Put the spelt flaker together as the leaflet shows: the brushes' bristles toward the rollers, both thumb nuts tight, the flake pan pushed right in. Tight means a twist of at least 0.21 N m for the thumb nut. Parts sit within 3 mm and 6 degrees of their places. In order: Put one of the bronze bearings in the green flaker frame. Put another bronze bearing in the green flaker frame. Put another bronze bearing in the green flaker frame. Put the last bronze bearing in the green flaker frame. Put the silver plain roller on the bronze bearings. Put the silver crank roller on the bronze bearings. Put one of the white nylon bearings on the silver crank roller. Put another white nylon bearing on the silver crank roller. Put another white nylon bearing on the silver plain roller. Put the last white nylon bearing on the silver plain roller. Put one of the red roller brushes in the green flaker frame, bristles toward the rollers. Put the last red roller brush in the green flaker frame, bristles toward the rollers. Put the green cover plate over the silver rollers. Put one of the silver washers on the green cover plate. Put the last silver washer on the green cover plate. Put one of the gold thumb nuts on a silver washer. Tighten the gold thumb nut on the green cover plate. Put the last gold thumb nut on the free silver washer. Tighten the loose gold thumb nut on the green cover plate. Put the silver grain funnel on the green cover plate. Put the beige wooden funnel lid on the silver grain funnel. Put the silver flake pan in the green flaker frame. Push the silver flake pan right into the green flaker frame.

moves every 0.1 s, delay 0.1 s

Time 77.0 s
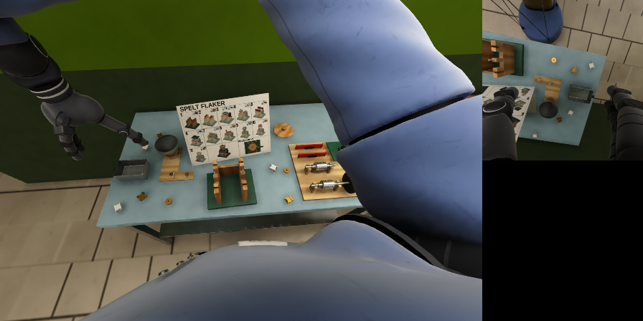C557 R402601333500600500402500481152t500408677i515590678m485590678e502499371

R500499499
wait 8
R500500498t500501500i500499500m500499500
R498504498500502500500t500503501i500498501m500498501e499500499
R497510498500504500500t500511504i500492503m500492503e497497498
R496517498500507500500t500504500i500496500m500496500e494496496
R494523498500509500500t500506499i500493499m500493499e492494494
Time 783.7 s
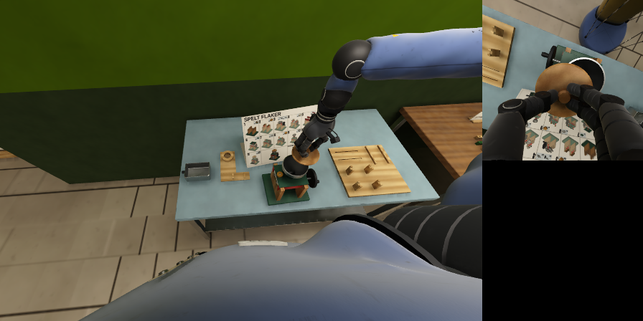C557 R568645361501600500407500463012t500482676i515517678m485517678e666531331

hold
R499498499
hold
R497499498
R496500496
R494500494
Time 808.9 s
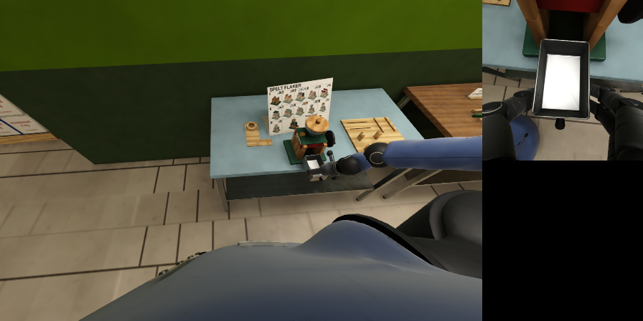C557 R602704367495591541599500512084t500445677i515551678m485551678e686555293

R500498498
hold
hold
hold
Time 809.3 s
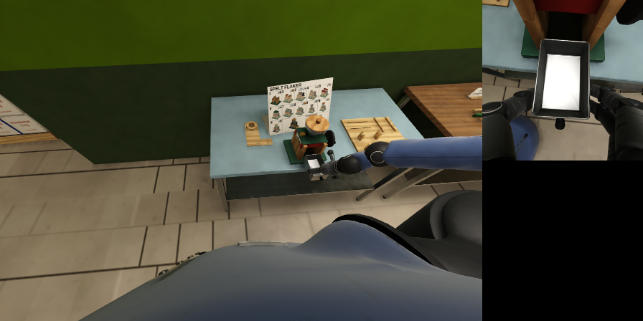C557 R603704368495591541599500512084t500445677i515551678m485551678e686555293

hold
R498498499
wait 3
R499498500
R499499502501499500500
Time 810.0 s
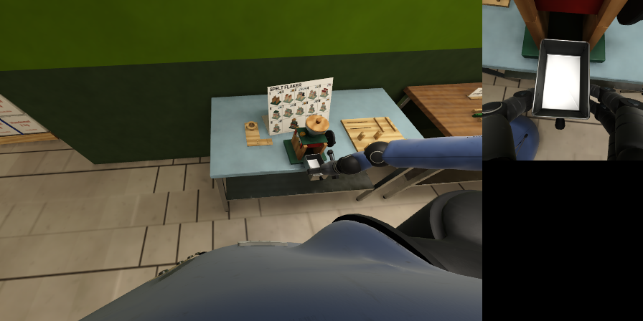C557 R602704368495591541599500512084t500445677i515551678m485551678e686555293

R499499503
R499499503502500500500
R498499504503500501500
R498500504
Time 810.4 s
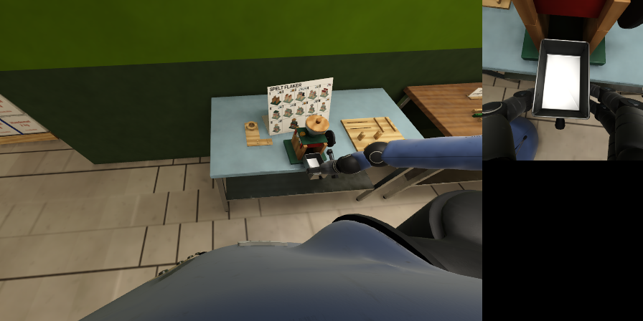C557 R602704370495590542599500512084t500445677i515551678m485551678e685556294

R499499504
R499498504501500500500
R498498504
R498498505
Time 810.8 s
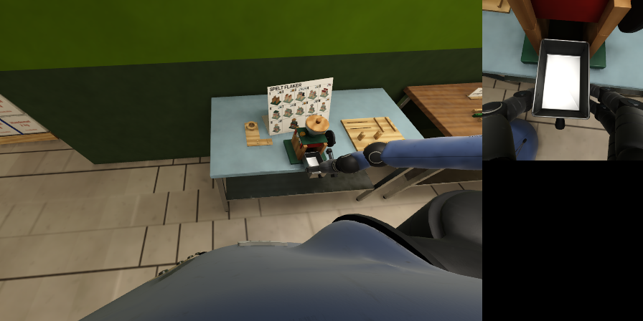C557 R602705372494590543599500513084t500445677i515551678m485551678e685556295

R498498505501500500500
R498498504
R498498504
R498498504
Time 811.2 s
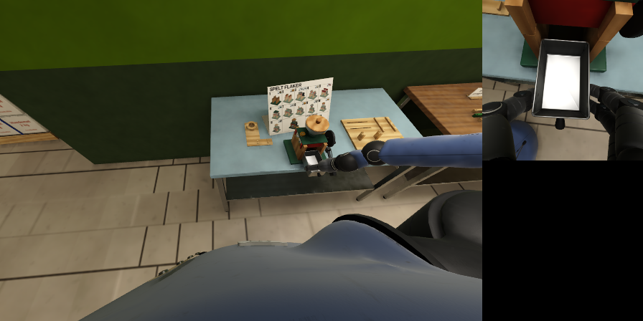C557 R601705374494590544599500513084t500445677i515551678m485551678e684556296

R499498505
R499498505
R498498504
R498498503
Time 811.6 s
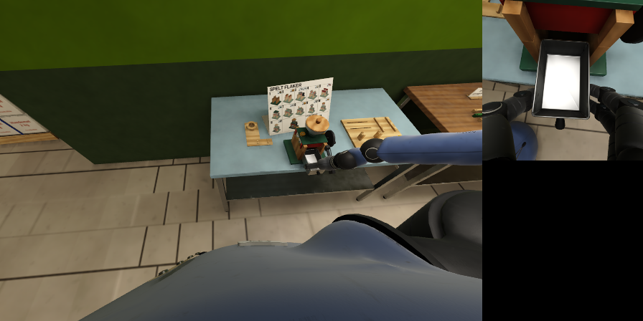C557 R601705377494590544599500513084t500445677i515551678m485551678e684557298

R498498504
R498498504
R499498504
R499498504501500500500
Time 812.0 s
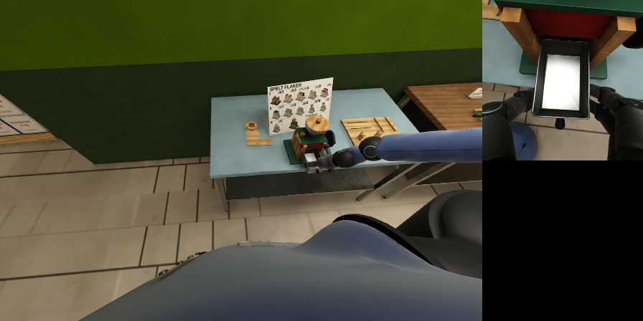C557 R601705379494590544599500513084t500445677i515551678m485551678e683557300

R498498504
R498498504
R499498504
R499498504
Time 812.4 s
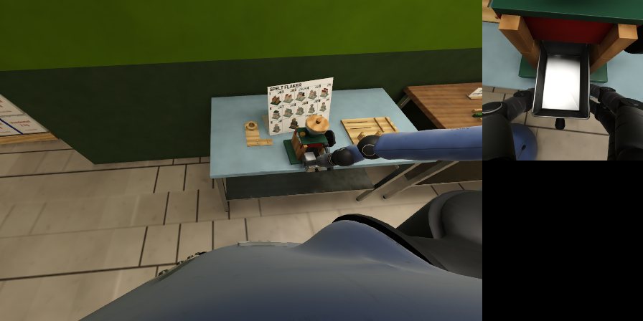C557 R600705381494589544599500513083t500445677i515551678m485551678e683557301

R499498504
R498498504
R498498504
R498497504501500500500
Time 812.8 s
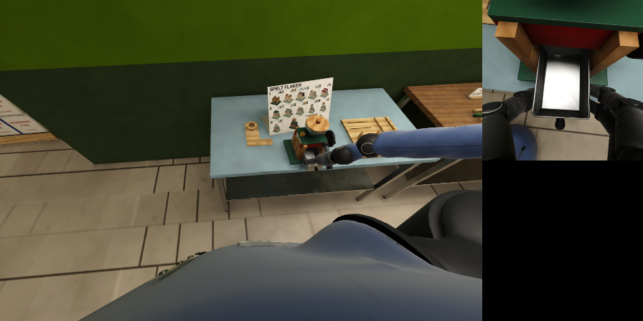C557 R600705384494589544599500513084t500445677i515551678m485551678e682558302

R499497504
R499498504
R498499504
R498498504
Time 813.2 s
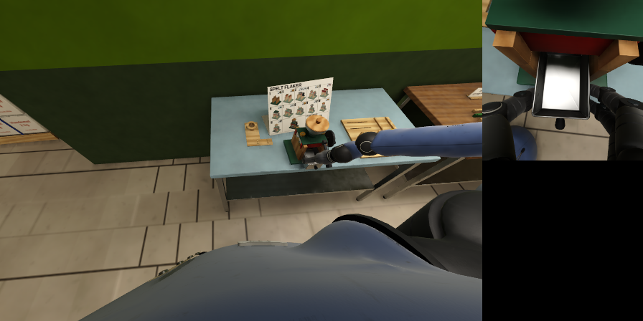C557 R600705386494589545599500513084t500445677i515551678m485551678e681558304

R499498503
hold
hold
hold
hold
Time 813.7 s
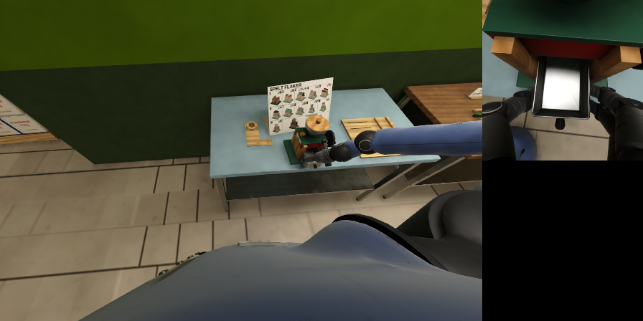C557 R600705387494589545599500513084t500445677i515551678m485551678e681558305

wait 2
R499499499
R499500499
R499500499
R499500499
R499500499
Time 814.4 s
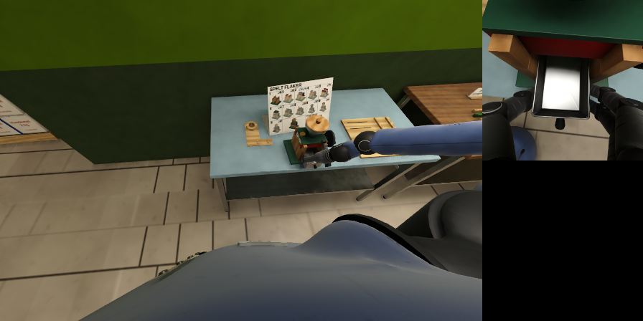C557 R600706387494589545599500513084t500445677i515551678m485551678e681558305

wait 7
Rt500528496i500477497m500477497
Rt500514499i500489499m500489499
Rt500499500i500500501m500500501
Rt500498500i500502500m500502500
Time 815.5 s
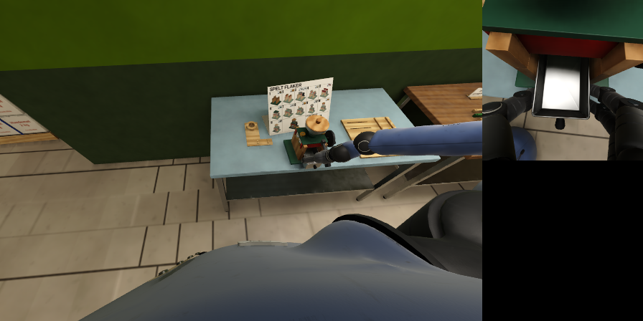C557 R600707387494589545599500513084t500445677i515552678m485551678e681558306

Rt500497500i500503500m500503500
Rt500497500i500503500m500503500
Rt500493500i500508500m500508500
Rt500495500
Rt500497500
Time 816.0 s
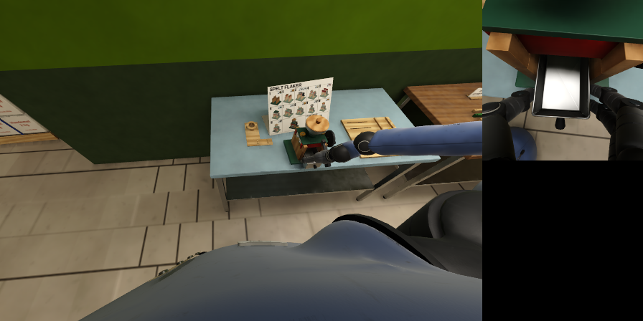C557 R600707387494589545599500513094t500440677i515556678m485556678e681558306

hold
hold
hold
R500498496
R500499493
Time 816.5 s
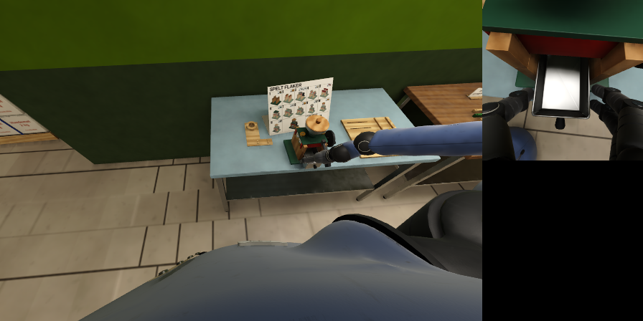C557 R600707387494589545599500513102t500437677i515561678m485561678e681558305

R501499489499500499500
R501498486t500501500
R501499483498500500500
R501500480498500500500
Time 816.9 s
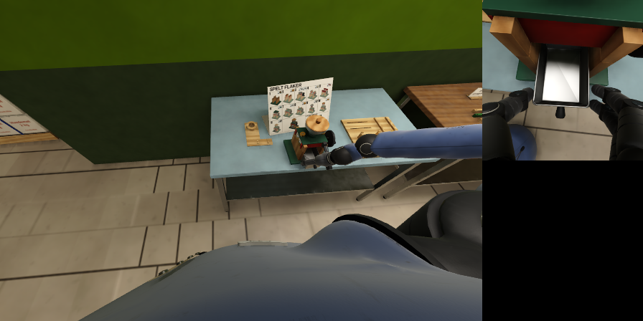C557 R601707382495590544599500513101t500437677i515561678m485561678e682558303

R502500479
R502499479498500499500t500503500i500496500m500497500
R501499480t500506500i500495500m500496500
R500499482499500500500t500502500i500497500m500498500
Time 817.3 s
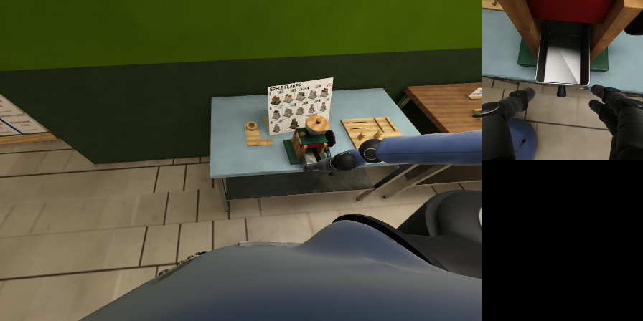C557 R602707374495591541599499513099t500439677i515560678m485560678e683558299

R499500483t500509500i500491500m500491500
R498499485t500508500i500488500m500489500
R497499488t500508500i500488500m500489500
R496499491t500508500i500488500m500488500
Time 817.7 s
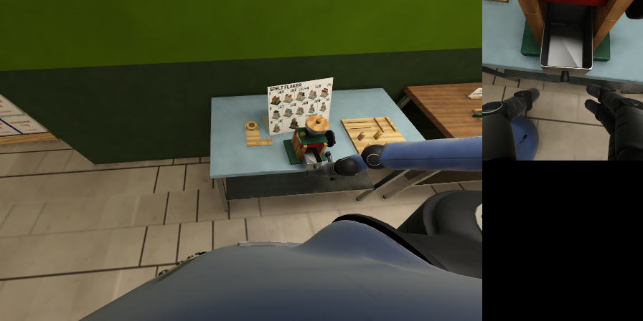C557 R601707367495591541599500513080t500448677i515550678m485551678e685557296

R494499495t500511500i500488500m500488500
R493499498t500511500i500488500m500488500
R494499499t500512500i500488500m500488500
R496498499t500512500i500487500m500487500
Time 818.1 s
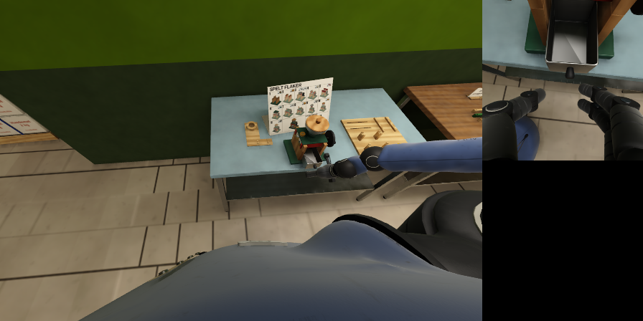C557 R599708366495591541599500513055t500459677i515536678m485538678e684558296

R497498499t500512500i500487500m500487500
Rt500512500i500487500m500487500
Rt500512500i500487500m500487500
Rt500512500i500494500m500493500
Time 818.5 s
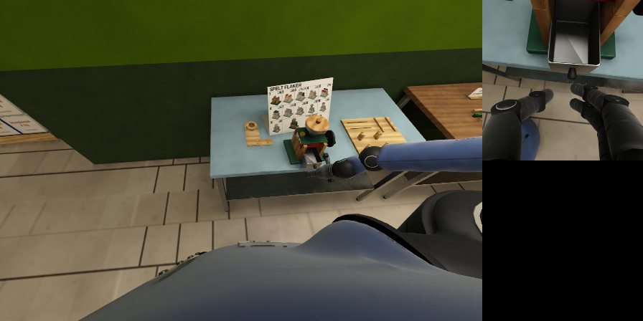C557 R598708366495591541599500513026t500474677i515521679m485523679e684558297

Rt500505500i500494500m500494500
Rt500505500m500496500
Rt500504498i500495498m500495498
Rt500501500i500499500m500498500
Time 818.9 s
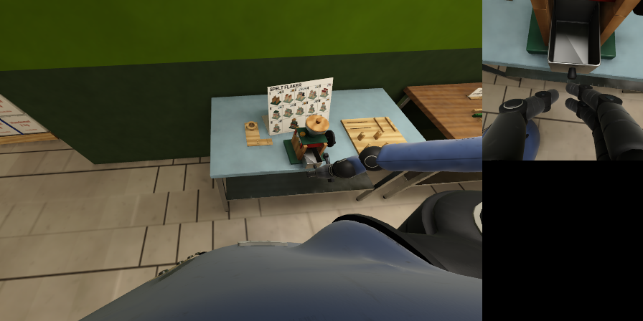C557 R598708366495591541599500513010t500483677i515514679m485515679e684558297

Rt500501500m500499500
hold
Rt500501500
Rt500501500
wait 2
R500498501
R500497503
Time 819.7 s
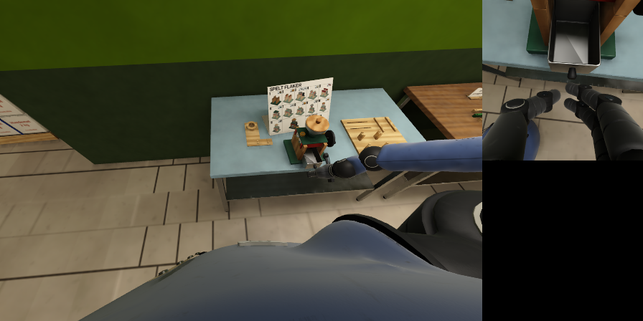C557 R598708366495591541599500513006t500485676i515514679m485514678e684558297

R499497504
R498498504
R499499504
R499499505
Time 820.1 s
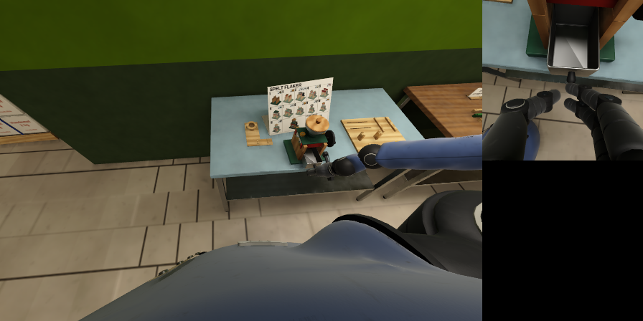C557 R598707368495591541599500513006t500485676i515514679m485514678e684558298

R499499505i500500499
R498499505
R498498505
R498498505
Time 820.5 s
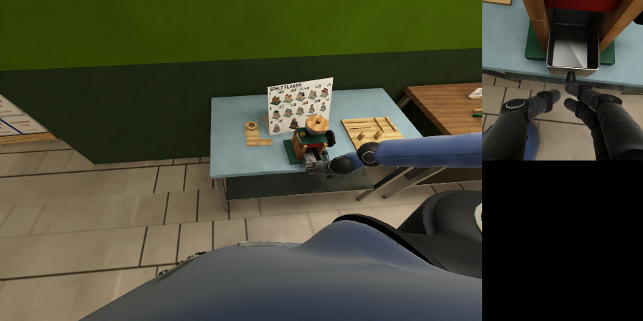C557 R598708371495591541599500513006t500485676i515513678m485514678e683558299

R499498504
R499498504
R498499504i500500501
R498499504
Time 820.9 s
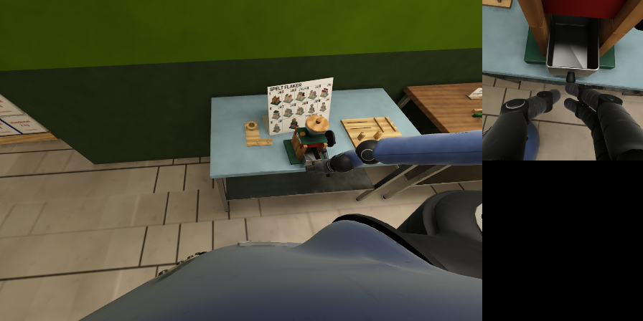C557 R598707373495591541599500513006t500485676i515514677m485514678e683559301

R499499504
R499498505e498498505
R498498505
R498498505
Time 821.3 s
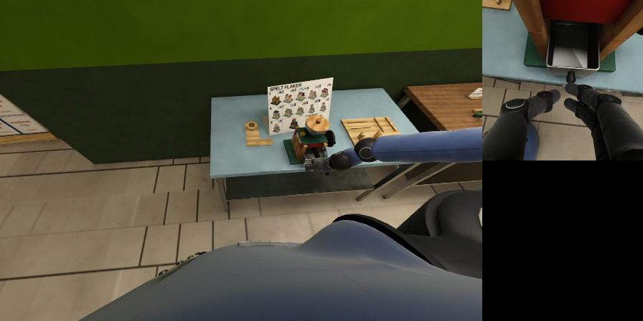C557 R598707375495591541599500513006t500485676i515513678m485514678e682559303

R498499504
R498498504
R498498503
hold
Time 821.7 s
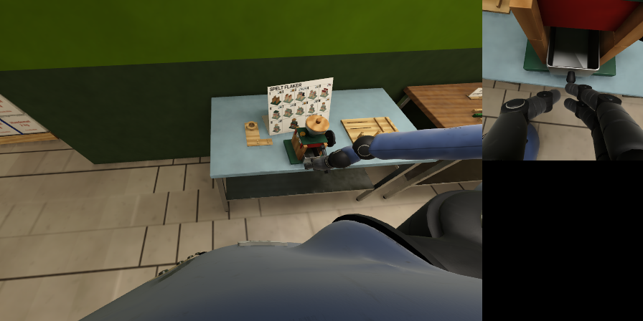C557 R597707377495591541599500513006t500485676i515513678m485514678e681559304

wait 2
R500499500
R499499501
R499499502
R499499503
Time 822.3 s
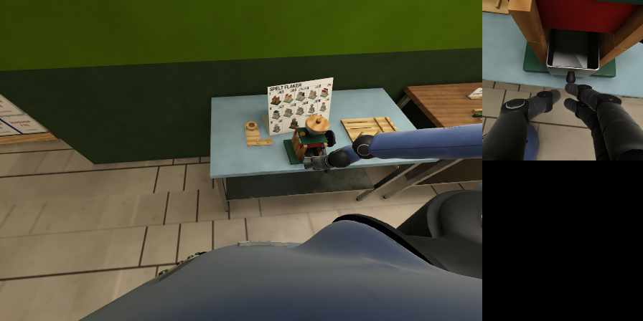C557 R597707378495591541599500513006t500485676i515513678m485514678e681559305

R499498504
R499498504
R499499504i500500499
R499499504
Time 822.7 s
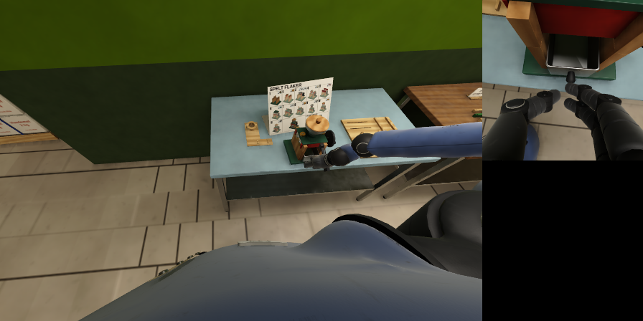C557 R597707380495591541599500513006t500485676i515513678m485514678e680559306

R498498504
R498498504
R498498503
R499498502i500501501
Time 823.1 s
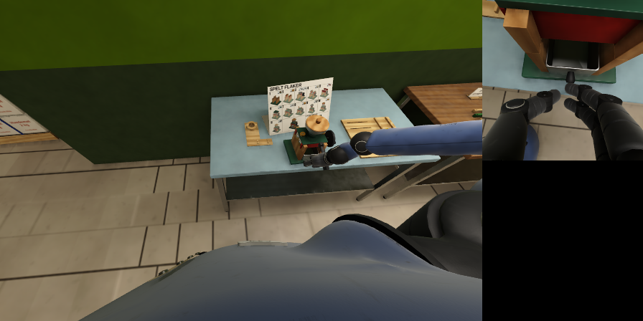C557 R597708382495591541599500513006t500485676i515513677m485514678e680559307

R499498501
hold
hold
hold
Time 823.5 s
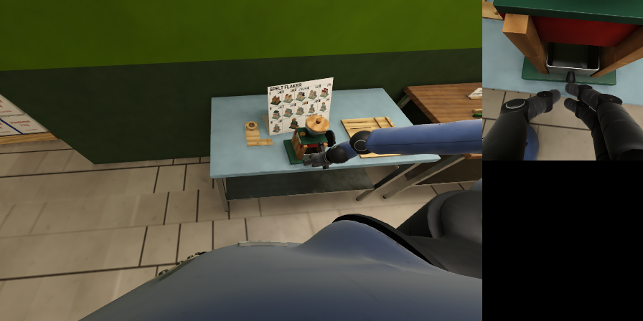C557 R597707383495591541599500513006t500485676i515514678m485514678e680559308

R499498500
R499498501
R499499502
hold
R499498501
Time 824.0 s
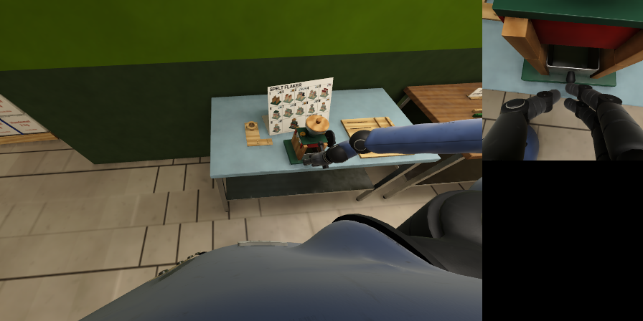C557 R597708384495591541599500513006t500485676i515514678m485514678e679559308

R499498501
R499498501i500499500
R500498501
R500498502
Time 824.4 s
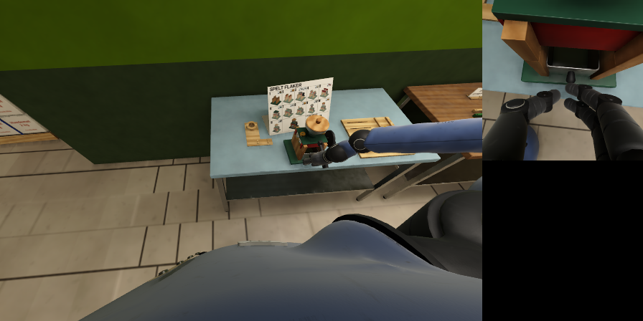C557 R597707384495591541599500513006t500485676i515514678m485514678e679559309

R499498502
R499498499
R499498499500500500500
hold
hold
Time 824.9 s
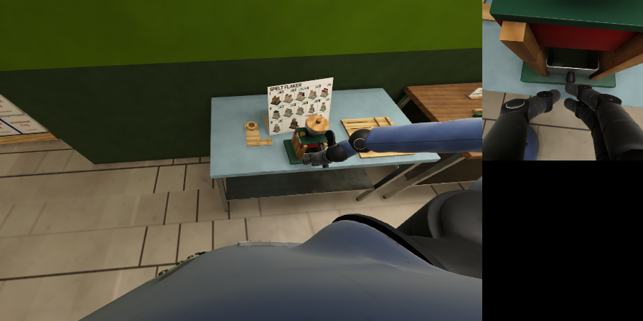C557 R597707385495591540599500512006t500485676i515513678m485514678e679559309

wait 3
R498499500
R498499501i500501500
R499498502
R499498502
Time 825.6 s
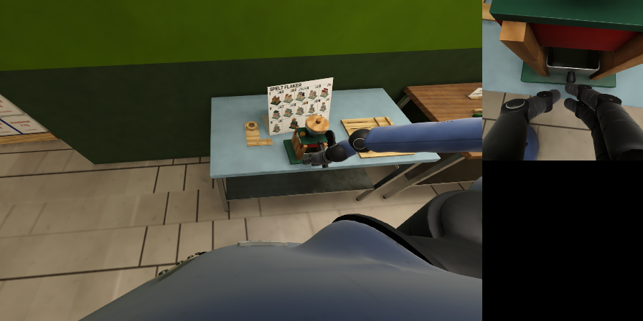C557 R597707385495591540599500512006t500485676i515513678m485514678e679559309

hold
R498498503
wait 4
Ri500502501
hold
hold
R499498500t500498500i500504501m500502500
R499498498t500495500i500508501m500505500
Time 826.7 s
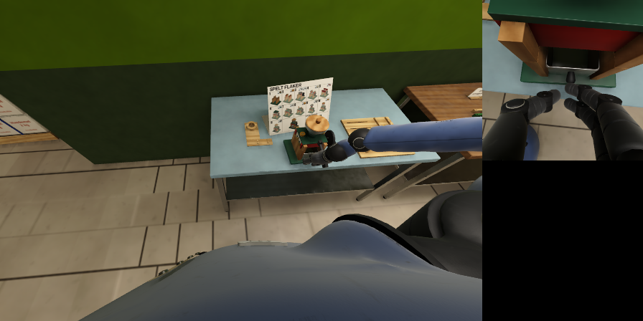C557 R597708385495592540599500512006t500485676i515513678m485514678e679559310

R500497494t500495500i500509501
R501497489i500509501
R501497485t500493500i500508500m500508500
R501496483t500496500i500502500m500505500
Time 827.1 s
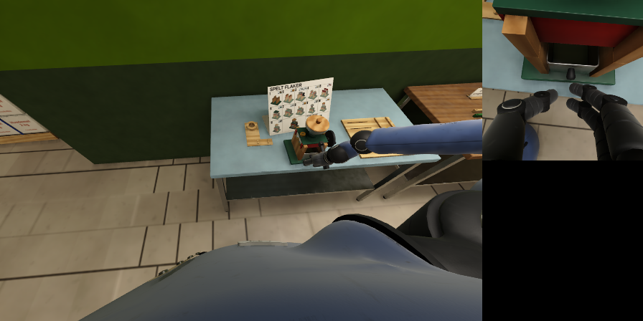C557 R597707382495591540599500512018t500480676i515522679m485518678e680559307

R502493483499501500500t500489500i500508500m500512500
R503490483t500496500i500502500m500504500
R503486482498501500500t500489500i500510500m500510500
R504484480497502499500t500497500i500503500m500503500
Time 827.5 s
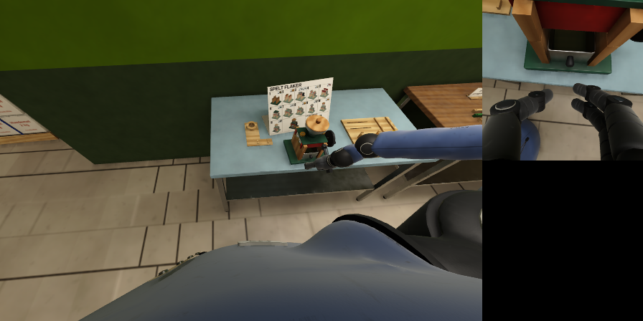C557 R598704375496592540599500511034t500471676i515528679m485527678e682558302

R504482479497502499500t500489500i500510500m500511500
R504482481497502500500t500497500i500503500m500503500
R504483483497501500500t500490500i500510500m500511500
R503485484497501500500t500497500i500503500m500503500
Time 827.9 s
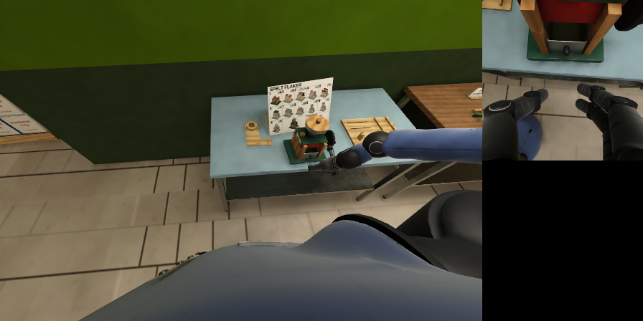C557 R601697367497593536600500509050t500463677i515535679m485535678e686555294

R503487486497501499500t500490500i500511499m500511499
R502489488498502499500t500497500i500503499m500503499
R501490489t500490500i500510500m500510500
R501492491499501500500t500497500i500503500m500503500
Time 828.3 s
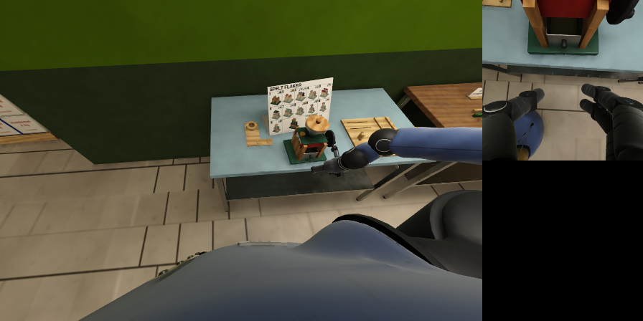C557 R602692361498594533600500507065t500455677i515543678m485543678e687553288

R501493493t500489500i500511500m500511500
R500495494499500500500t500484500i500517500m500516500
Rt500476500i500524500m500524500
R499498499t500472500i500526500m500525500
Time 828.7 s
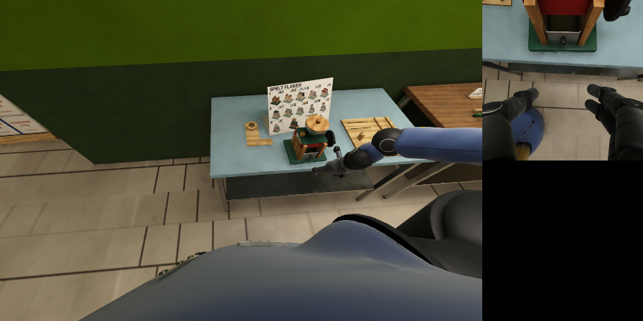C557 R603690359498595532600500506093t500441677i515557679m485557678e688552285

Rt500472499i500527499m500522500
Rt500482500i500521499m500517500
Rm500512500
Rt500495500m500508500
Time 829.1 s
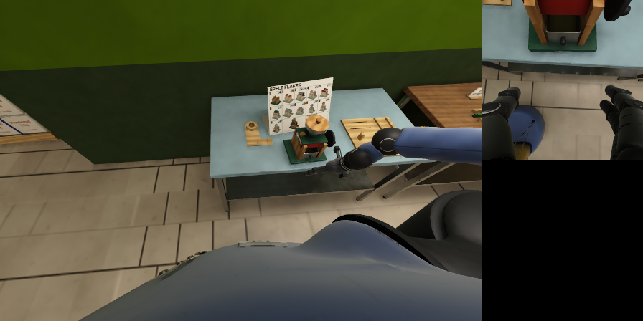C557 R603690359498595532600500506152t500411677i515589678m485584678e688552285

hold
Rt500498500
hold
Rt500501500
